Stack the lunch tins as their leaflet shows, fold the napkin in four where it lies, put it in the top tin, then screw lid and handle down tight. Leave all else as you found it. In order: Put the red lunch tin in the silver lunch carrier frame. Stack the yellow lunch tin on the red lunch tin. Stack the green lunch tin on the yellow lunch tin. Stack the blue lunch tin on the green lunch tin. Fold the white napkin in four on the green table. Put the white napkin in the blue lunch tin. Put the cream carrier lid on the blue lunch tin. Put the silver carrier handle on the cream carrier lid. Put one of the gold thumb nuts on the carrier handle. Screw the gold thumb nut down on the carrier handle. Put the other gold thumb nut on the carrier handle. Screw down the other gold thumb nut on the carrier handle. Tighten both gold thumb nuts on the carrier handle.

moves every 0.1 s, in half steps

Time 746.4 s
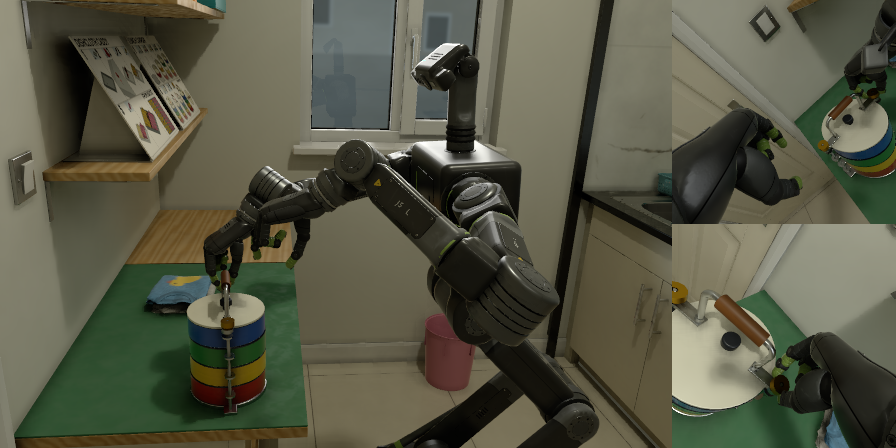C518 R446626528500600500407500464004t504533625i525560625m506545569r490541562l478541555e484603611 L477591477478598502597522491026t515482624i515425625m506456574r490460566l479461560e564585429

Rt511508498i494494497l500500501
Rt511509497i494493497
Rt511510497i496492497
Ri497491497
Rt504499500i497502500
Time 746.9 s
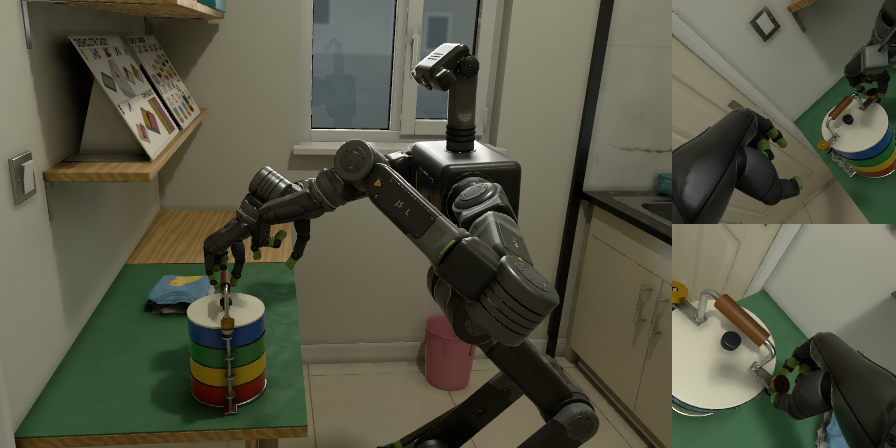C518 R446626528500600500407500464009t512530625i517563625m506545569r490541562l478541556e484603611 L477591477478598502597522491026t515482624i515425625m506456574r490460566l479461560e564585429

Rt502497500i498504500
Rt501495500i499506500
Rt498497500i502504500
Rt492499500i508501500
Rt487504500i513496500
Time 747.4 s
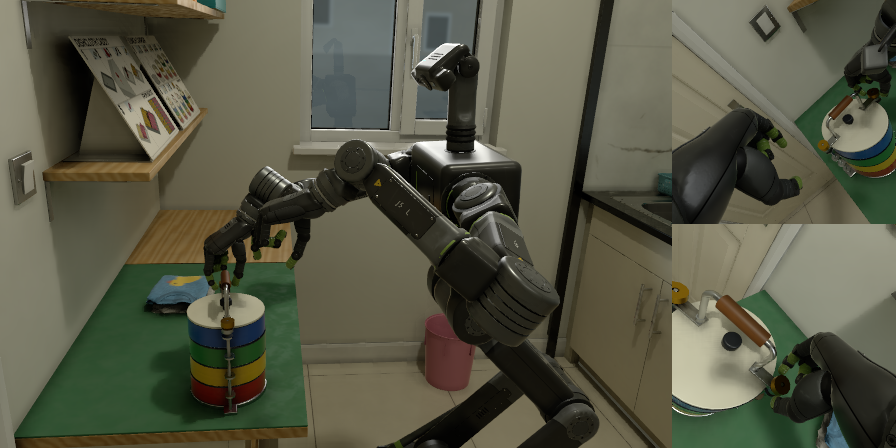C518 R446626528500600500407500463016t508526625i521569625m506545570r490541562l478541556e484603611 L477591477478598502597522491026t515482624i515425625m506456574r490460566l479461560e564585429

Rt486507499i513493500
Rt492508499i507492500
Rt501510500i500491499
Rt508511500i495489498
Rt510511499i494489497
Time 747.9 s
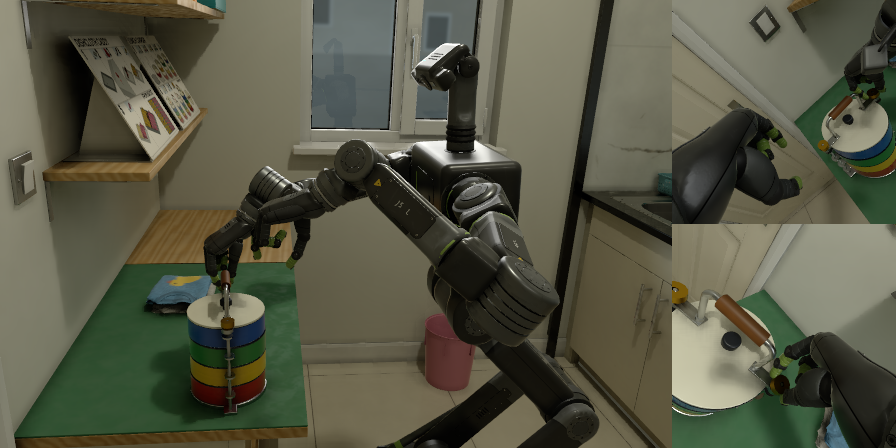C518 R446626528500600500407500464000t500536625i528557625m506545570r490541562l478541556e484603611 L477591477478598502597522491026t515482624i515425625m506456574r490460566l479461560e564585429

Rt510507500i496494498
Rt510506500i496494498
Rt510506499i495495497
Rt511507498i495495497
Rt511507498i494494497
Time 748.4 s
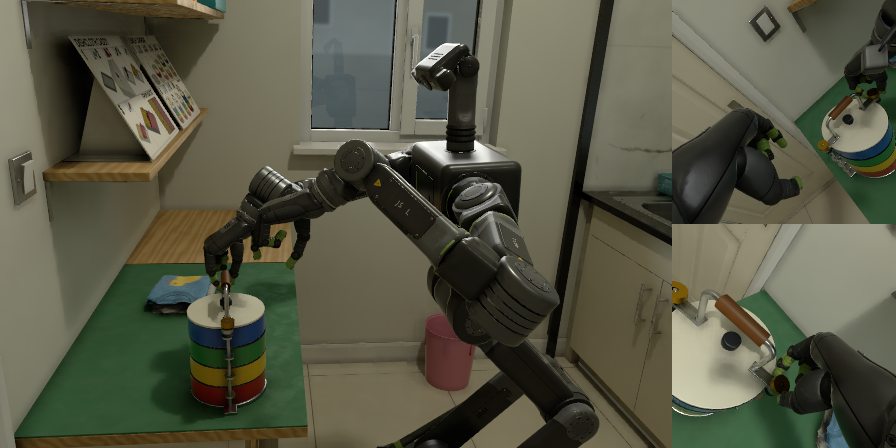C518 R446626528500600500407500463005t504533625i524561625m506545570r490541562l478541556e484603611 L477591477478598502597522491026t515482624i515425625m506456574r490460566l479461560e564585429

Rt511508497i494493497
Rt511509497i494493497
Rt511511497i496492497
hold
Rt503499500i498503500
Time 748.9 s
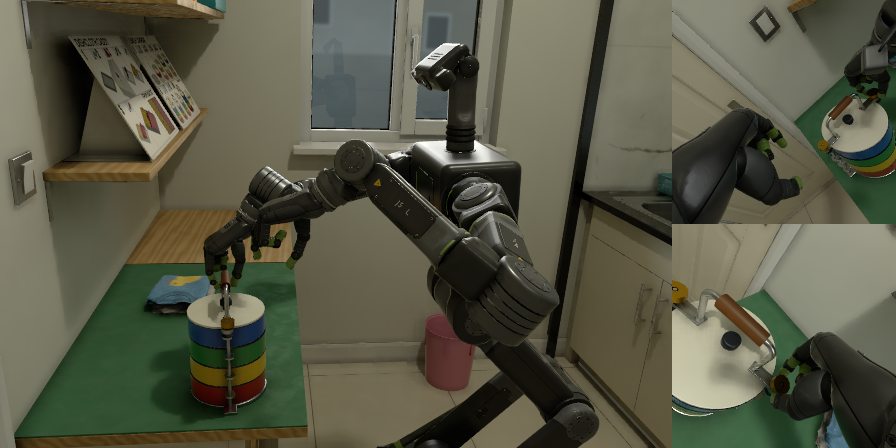C518 R446627528500600500407500463010t513530625i516564625m506545570r490541562l478541556e484603611 L477591477478598502597522491026t515482624i515425625m506456574r490460566l479461560e564585429

Rt501496500i499506500
Rt500496500i500505500
Rt495498500i505503500
Rt489502500i511498500
Rt486506500i514494500
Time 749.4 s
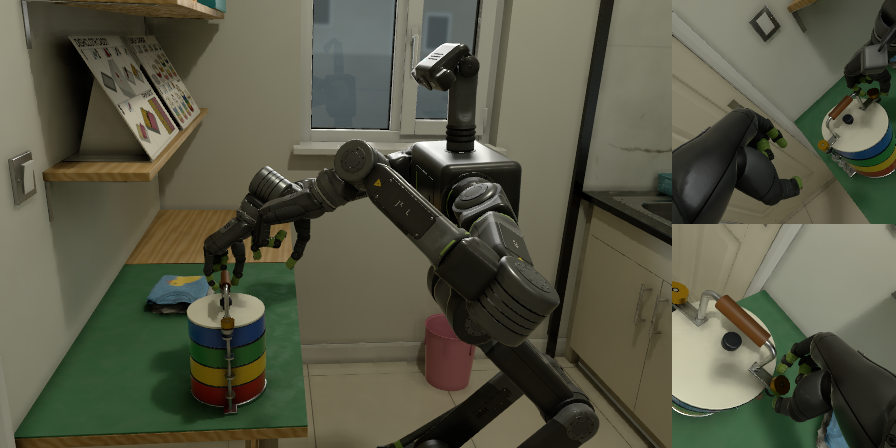C518 R446626528500600500407500463015t505527625i524568625m506545570r490541562l478541556e484603611 L477591477478598502597522491026t515482624i515425625m506456574r490460566l479461560e564585429

Rt489508499i510492500
Rt497509499i503492499
Rt505511499i497490498
Rt509511500i494489498
Rt510507500i495493498
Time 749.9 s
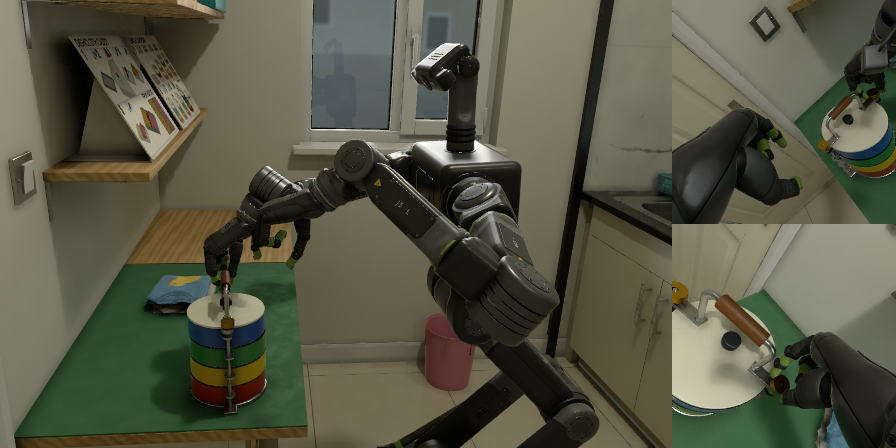C518 R446626528500600500407500464000t501536625i528558625m506545570r490541562l478541556e484603611 L477591477478598502597522491026t515482624i515425625m506456574r490460566l479461560e564585429

Rt510506500
Rt510506499i495494497
Rt511507499i495494498
Rt511507498i494494497
Rt512508498i494494497
